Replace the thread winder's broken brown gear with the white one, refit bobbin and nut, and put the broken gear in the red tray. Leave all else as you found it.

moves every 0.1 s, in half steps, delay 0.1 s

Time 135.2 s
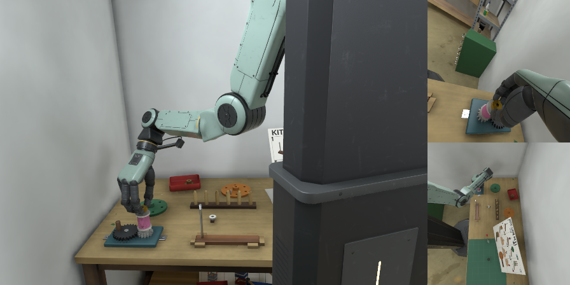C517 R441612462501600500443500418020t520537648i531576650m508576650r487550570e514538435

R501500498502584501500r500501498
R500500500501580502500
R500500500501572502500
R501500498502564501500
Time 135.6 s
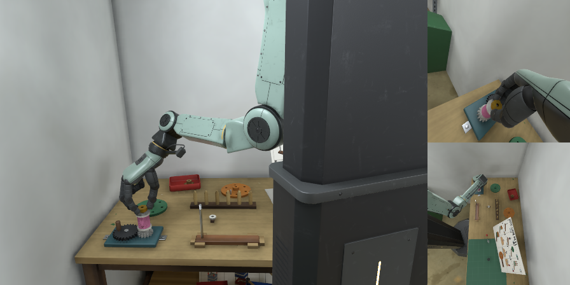C517 R441612461500600499405500468021t520537648i530576650m508576650r487551567e530544421

R500500500502558501500
R500500500502554501500
R498500499502550501500
R498500499502548501500
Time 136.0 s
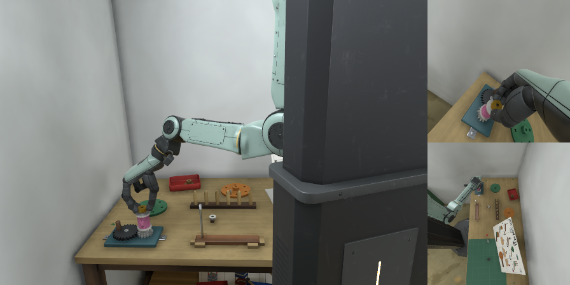C517 R441612461500600500401500512021t520537648i530576650m508576650r487551567e540545413

R500500500500546500500
R500500500500544500500
R500500500500546500500
R500500500500546500500
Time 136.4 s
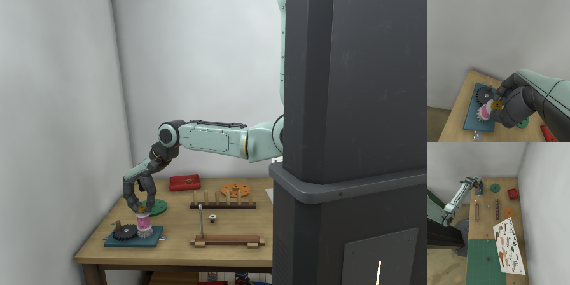C517 R441612461500600500411500545021t520537648i530576650m508576650r487551567e544545410

R498500499500544500500
R498500499500544500500
R498500499500544500500
R498500499500548500500
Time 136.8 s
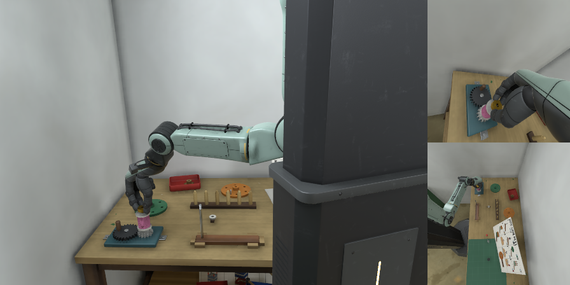C517 R441612461500600500432500573021t519537648i530576650m508576650r487551567e545545410

R498500499501550498500
R498500499501552498500
R498500499500556500500
R498500499500562500500
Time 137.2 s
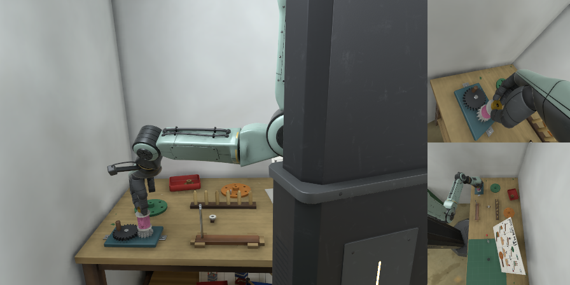C517 R441612460499600500465500594020t519537648i530576650m508576650r487551567e540545412

R498500499499570498500
R498500501499576498500
R498500501499582498500
R498500501499586498500
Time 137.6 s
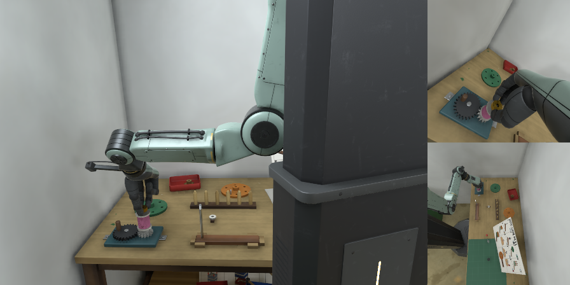C517 R441612461499600501527499596020t519537648i530575650m508576650r487551567e521543415

R498500501499590498500
R498500501496592499500
R498500501496590499500
R498500501497588497500
